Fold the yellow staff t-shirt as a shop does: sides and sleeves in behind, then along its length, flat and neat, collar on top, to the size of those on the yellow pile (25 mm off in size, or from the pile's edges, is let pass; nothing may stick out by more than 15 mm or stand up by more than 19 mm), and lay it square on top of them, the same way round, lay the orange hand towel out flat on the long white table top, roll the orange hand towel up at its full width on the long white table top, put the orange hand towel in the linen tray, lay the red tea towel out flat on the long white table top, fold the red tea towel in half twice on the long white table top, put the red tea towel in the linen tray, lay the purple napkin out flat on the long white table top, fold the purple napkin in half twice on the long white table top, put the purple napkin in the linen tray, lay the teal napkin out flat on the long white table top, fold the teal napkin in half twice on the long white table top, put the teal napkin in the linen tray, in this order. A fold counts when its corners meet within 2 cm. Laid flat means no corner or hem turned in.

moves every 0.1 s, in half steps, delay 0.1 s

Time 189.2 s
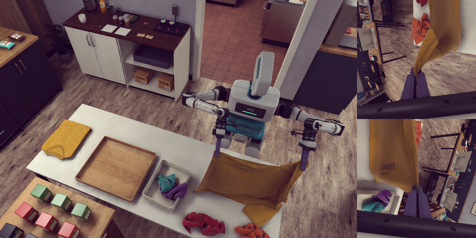C550 R560823439488570430489429430003e519800536 L681824421489574434512567573003e750812486

R536514509508490498500 L543550545514490498500
R536514509506490500500 L541552545516490498500
R534514509506490500500 L535550545518492498500
R530514511508492500500 L529548546520492498500
R528512512508492500500 L525546546522492498500
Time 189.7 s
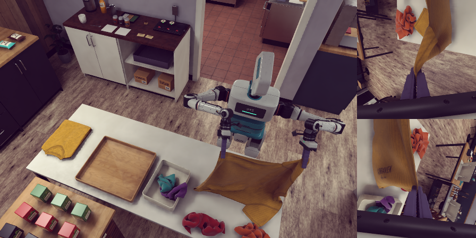C550 R570827441495575434495434425003e521800533 L692838433495583444507556582003e756818494

R528512512506492498500 L523546544522492500500
R528512512506492498500 L525546544522492500500
R528512512508492500500 L525546546522492500500
R528512512508492500500 L525546548522492500500
R530512513506492500500e508494494 L525546546522492500500
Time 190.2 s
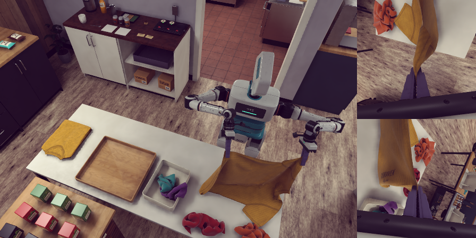C550 R577830444500579439500439421003e523800531 L698850445499592462501538592003e760821499

R528516518506492500500 L521548548520492500500
R524518522506492500500 L515548552516492500500
R524522524508492500500 L513550554516492502500
R522520522506492500500 L513552554516492502500
R524520522506492502500 L513552552516492502500
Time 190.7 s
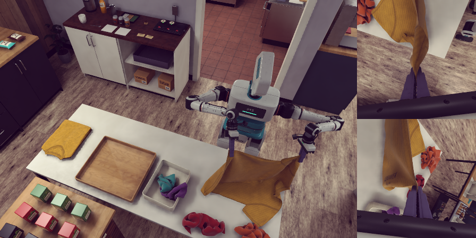C550 R585835450504583444506444417003e524800530 L703864459501597478493522597003e764825508

R522520522506492502500 L513546548514494502500e511516532
R514512514504496500500 L508528530510496500500
R504504504
L498500500
hold
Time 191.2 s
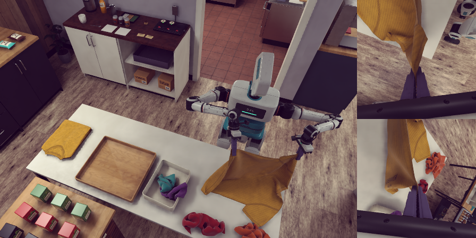C550 R589839453506585447510447416003e525801529 L705871467502599486489514598003e765827512

hold
hold
hold
hold
hold
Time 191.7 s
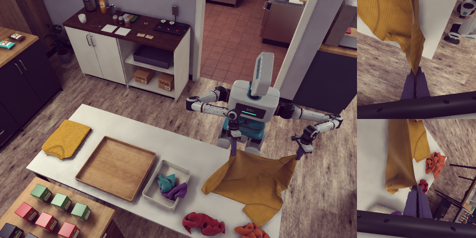C550 R588839453506584447510446416003e525801529 L705872467502599486489514598003e765827512

hold
hold
hold
hold
hold
